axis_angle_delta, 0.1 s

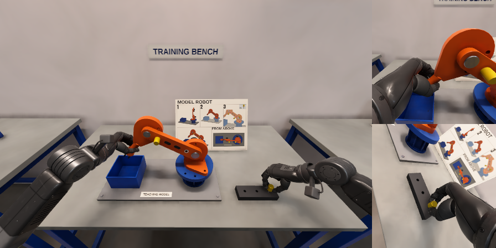R 443 -347 852, 0 0 -100, 77 63 0, 12, tips 15 33 124, 24 60 125, 6 59 125, -9 40 59, -21 40 53. L 527 200 996, 41 -55 -73, -91 -32 -26, 13, tips 15 -35 123, 20 -61 125, 5 -65 124, -12 -72 121, -29 -67 109. Base. Head 0 29. Camera 119 -1 1368, 84 0 -54, 0 -100 0

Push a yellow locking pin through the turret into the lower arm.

right position: 0.1 0.0 0.3; gripper: 0.0; thumb: 0.1 1.1 -0.3; index: -0.2 -0.5 -0.2; middle: 0.0 -0.6 -0.2; ring: 0.0 0.1 -0.1; little: 0.0 0.1 -0.1
left position: 0.0 0.0 0.1; rotation: -0.83 0.36 -0.43 0.6; gripper: 0.0; thumb: 0.4 -3.2 -1.6; index: 0.0 1.8 -0.7; middle: 0.0 0.7 -0.2; ring: 0.0 0.5 -0.1; little: 0.7 -0.1 0.0
base: 0.0 0.0 0.0
